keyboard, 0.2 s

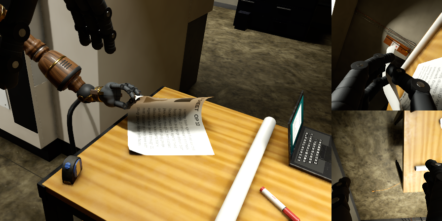R -121 157 359, 0 100 0, 48 0 88, 126, tips 0 -75 145, 23 74 147, 0 74 147, -23 74 147. L -58 534 915, 84 -29 -46, 3 87 -50, 0, tips 0 8 145, 23 4 145, 0 -8 149, -23 4 145. Camera 672, 5 54 84, 100 -9 0

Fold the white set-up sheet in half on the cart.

L> d1 f9 s15 i7 e1 j3
